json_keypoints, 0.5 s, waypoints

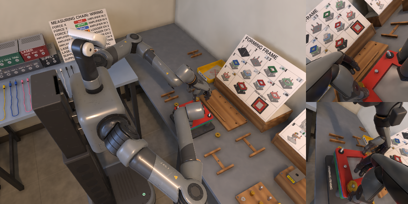R 472 -86 118, -1 0 -100, 66 75 -1, 52, tips 14 10 123, 26 78 124, 6 78 124, -15 78 121. L 594 22 123, 2 0 -100, -97 24 -2, 51, tips 22 -10 124, 26 -77 125, 6 -78 125, -15 -79 121. Base. Camera 39 -649 1014, 24 63 -74, 92 -39 -3
{"right": {"points": [472.3, -85.5, 238.0, 448.0, -112.6, 118.2, 495.1, -58.8, 117.8], "thumb": [13.5, 9.8, 123.4], "index": [26.3, 77.6, 124.4], "middle": [5.6, 78.0, 124.1], "ring": [-15.4, 77.9, 121.2]}, "left": {"points": [592.0, 21.9, 243.0, 559.4, 30.2, 122.5, 628.6, 13.1, 123.7], "thumb": [21.7, -10.1, 124.2], "index": [26.3, -77.5, 125.1], "middle": [5.6, -78.2, 124.9], "ring": [-15.4, -78.6, 121.4]}, "base": [0.0, 0.0, 0.000]}

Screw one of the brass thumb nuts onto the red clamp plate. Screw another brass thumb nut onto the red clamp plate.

{"right": {"points": [472.0, -83.3, 238.4, 452.2, -105.1, 118.6, 490.0, -62.1, 118.2], "thumb": [18.9, 16.5, 123.4], "index": [26.4, 77.6, 124.3], "middle": [5.6, 78.1, 124.0], "ring": [-15.4, 78.0, 121.2]}, "left": {"points": [594.8, 26.7, 241.8, 568.0, 33.8, 121.4, 625.3, 19.6, 122.3], "thumb": [12.8, -14.0, 123.6], "index": [26.2, -76.8, 125.1], "middle": [5.6, -79.2, 124.8], "ring": [-15.8, -78.8, 121.5]}, "base": [0.0, 0.0, 0.003]}
